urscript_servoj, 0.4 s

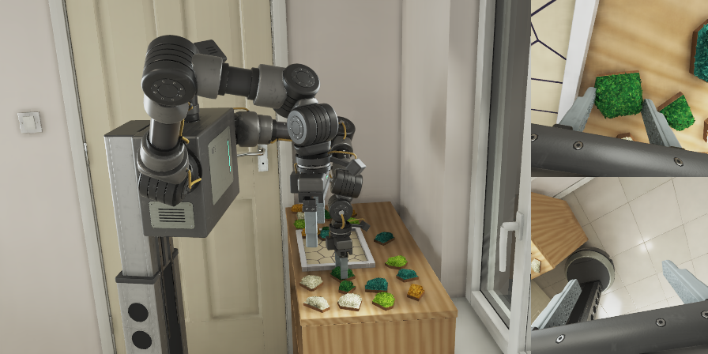R joints -18 143 17 105 -62 44 134, 449 -446 433, 0 0 -100, 0 -100 0, 110. L joints 82 28 -113 109 -67 -16 8, 437 199 27, 0 0 -100, 31 -95 0, 61. Torso joints 762. Base. Camera 600 -1557 895, -21 93 -30, 98 20 -5
servoj([-0.3178, 2.5027, 0.2904, 1.8341, -1.0883, 0.7765, 2.3341]) # right
rq_move(0) # right
servoj([1.4303, 0.4879, -1.9724, 1.9089, -1.1621, -0.2716, 0.1383]) # left
rq_move(113) # left
set_torso([0.762])
set_base([0.000, 0.000, 0.0000])

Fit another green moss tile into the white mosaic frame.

servoj([1.4561, 0.4931, -1.9609, 1.9378, -1.1841, -0.2537, 0.1634]) # left
rq_move(140) # left
